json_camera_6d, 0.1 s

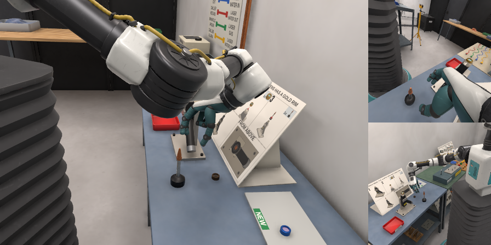R 29 38 764, -34 92 18, -64 -37 67, 62, tips 15 8 124, 24 85 125, 6 85 125, -10 40 66, -21 39 59. Base. Camera 507, 6 -90 -43
{"arm": {"position": [0.029, 0.038, 0.764], "rotation": [-0.685, -0.110, -0.720, -0.644, -0.370, 0.669], "gripper": 0.062, "thumb": [0.015, 0.008, 0.124], "index": [0.024, 0.085, 0.125], "middle": [0.006, 0.085, 0.125], "ring": [-0.010, 0.040, 0.066], "little": [-0.021, 0.039, 0.059]}, "base": [0.000, 0.000, 0.000]}

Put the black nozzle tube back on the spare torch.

{"arm": {"position": [0.028, 0.042, 0.764], "rotation": [-0.685, -0.110, -0.720, -0.644, -0.370, 0.670], "gripper": 0.062, "thumb": [0.015, 0.008, 0.124], "index": [0.024, 0.086, 0.125], "middle": [0.006, 0.086, 0.125], "ring": [-0.010, 0.040, 0.065], "little": [-0.021, 0.039, 0.059]}, "base": [0.000, 0.000, 0.000]}
